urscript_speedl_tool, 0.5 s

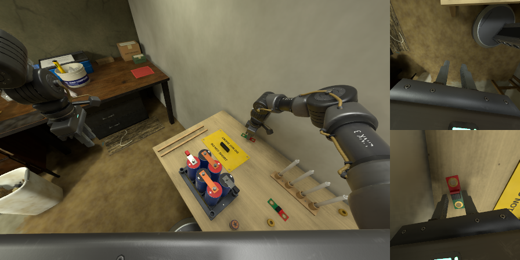R 348 655 509, 6 99 8, -60 10 -79, 34. L -373 375 274, 0 100 0, 36 0 -93, 27. Base. Camera 677, 0 76 65, 100 0 0

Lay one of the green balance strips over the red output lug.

speedl(in_tool([0.000, 0.001, 0.008, 0.00, 0.00, 0.00]), a=5) # right
rq_move(177) # right
speedl(in_tool([0.000, 0.000, 0.000, 0.00, 0.00, 0.00]), a=5) # left
rq_move(192) # left
set_base([0.000, 0.000, 0.000])
